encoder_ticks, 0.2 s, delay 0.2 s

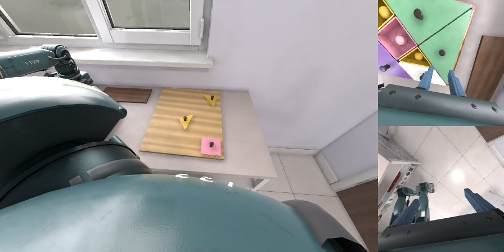R joints 51 91 -20 125 -71 114 -142, 287 -385 310, 0 0 -100, 0 -100 0, 110. L joints 82 112 -97 76 -84 76 -100, 172 717 111, 0 1 -100, 89 46 0, 36. Torso joints 341. Base. Head 40 50. Camera 88 50 524, 49 41 -77, 64 -77 0
2624,3082,1818,3469,1241,3347,438,110,2980,3326,941,2916,1095,2915,915,36,341,0,0,2048,2503,2617

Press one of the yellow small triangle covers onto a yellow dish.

2621,3087,1814,3471,1240,3339,435,110,2985,3314,946,3071,1056,2911,1068,36,343,0,0,2048,2502,2617
